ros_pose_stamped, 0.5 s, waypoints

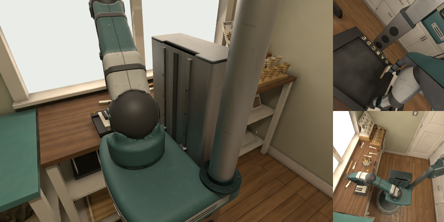R -33 -475 86, 9 -14 -99, 2 99 -14, 45, tips 15 6 124, 15 88 125, 7 45 63. Base. Camera 184 358 574, -43 -73 -54, -86 51 0
pose: {position: {x: -0.0329, y: -0.4754, z: 0.0861}, orientation: {x: 0.006, y: 0.996, z: -0.070, w: 0.047}}
gripper: {position: 0.0449}
thumb: {thumb_x: 0.0149, thumb_y: 0.0064, thumb_z: 0.1244}
index: {index_x: 0.0150, index_y: 0.0880, index_z: 0.1254}
middle: {middle_x: 0.0066, middle_y: 0.0446, middle_z: 0.0628}
base: {forward: 0.0000, left: 0.0000, turn_left: 0.000}

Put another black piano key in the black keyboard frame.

pose: {position: {x: -0.0391, y: -0.4781, z: 0.0591}, orientation: {x: 0.002, y: 0.996, z: -0.074, w: 0.052}}
gripper: {position: 0.0294}
thumb: {thumb_x: 0.0152, thumb_y: 0.0152, thumb_z: 0.1244}
index: {index_x: 0.0150, index_y: 0.0798, index_z: 0.1256}
middle: {middle_x: 0.0066, middle_y: 0.0447, middle_z: 0.0627}
base: {forward: 0.0002, left: 0.0000, turn_left: 0.000}
